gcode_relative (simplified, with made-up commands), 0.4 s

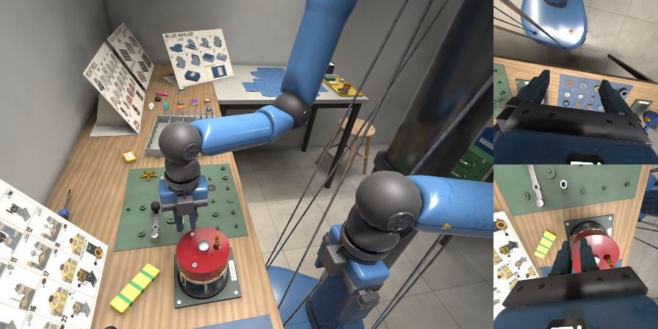R 416 -19 147, 0 0 -100, -100 -6 0, 20. L 159 202 192, 0 0 -100, 0 100 0, 94. Base. Camera 407 399 645, -22 -76 -61, -97 21 9

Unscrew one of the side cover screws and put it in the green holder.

T1 G91 G1 X-11.0 Y79.1 Z9.0 A-0.3 B0.0 C-31.0 S16.7
